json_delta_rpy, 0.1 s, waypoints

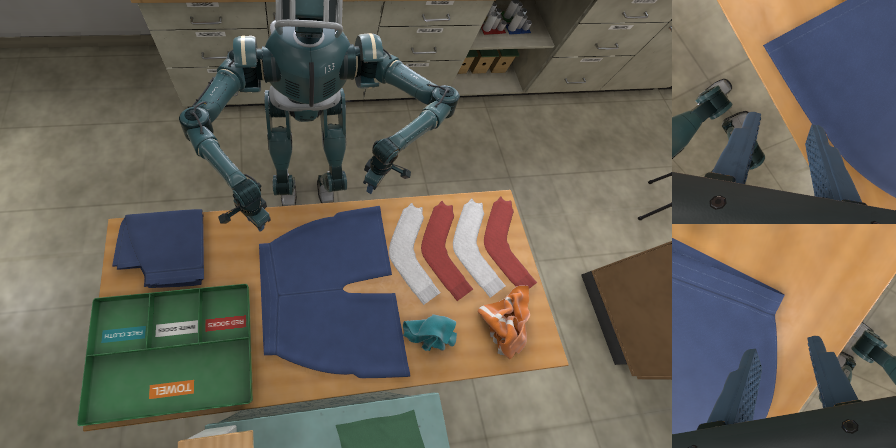R 586 -220 200, 0 0 -100, -77 -64 0, 40. L 479 187 199, 0 0 -100, 77 -64 0, 40. Base. Camera 1067 -107 1323, -37 12 -92, 12 99 8

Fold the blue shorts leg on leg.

{"right": {"position": {"x": 5.5, "y": -2.3, "z": -18.8}, "rotation": {"roll": 0.0, "pitch": 0.0, "yaw": -4.5}}, "left": {"position": {"x": 6.1, "y": 3.8, "z": -18.4}, "rotation": {"roll": 0.0, "pitch": -0.1, "yaw": 4.5}}, "base": {"forward": -0.1, "left": -0.6, "turn_left": 0.0}}
